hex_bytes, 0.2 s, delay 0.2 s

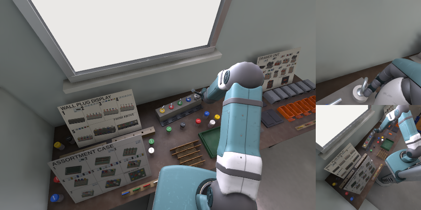R 278 788 626, -31 92 24, 62 0 79, 14, tips 15 26 124, 15 67 126, 6 44 75. Base. Camera 910, 0 82 58, 100 0 0

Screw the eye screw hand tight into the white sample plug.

86182575E81373B6D4DC58008008007FF80D804800800800800800800
